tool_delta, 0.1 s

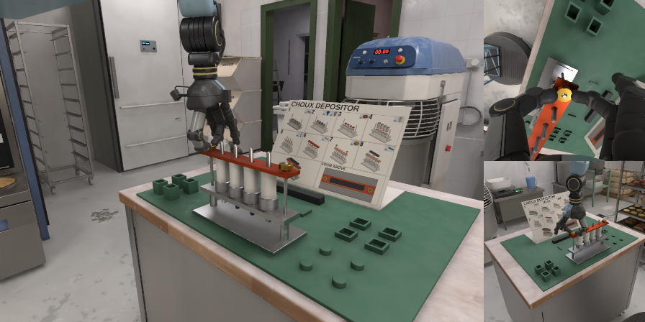R -86 190 775, 2 100 5, 40 -5 92, 22, tips 0 -23 157, 30 95 176, 0 21 159, -30 96 176. Camera 1277, -1 28 96, 100 2 0

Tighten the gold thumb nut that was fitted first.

R500501500500498541485t500516491i500500500m500472484r500498501
